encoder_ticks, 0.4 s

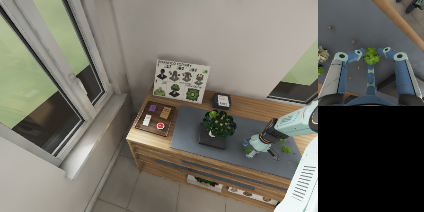R joints 23 51 95 3 30 -120, 485 -210 821, 0 0 -100, -9 100 0, 31, tips 0 -22 147, 21 12 147, -21 12 147. Torso joints 320. Base. Head 15 48. Camera 45 230 1570, 65 17 -74, 26 -97 0
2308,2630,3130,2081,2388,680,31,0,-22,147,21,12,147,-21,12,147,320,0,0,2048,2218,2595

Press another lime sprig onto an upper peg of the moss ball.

2308,2587,3145,2077,2418,684,16,0,-18,145,15,9,144,-13,8,144,320,0,0,2048,2218,2595
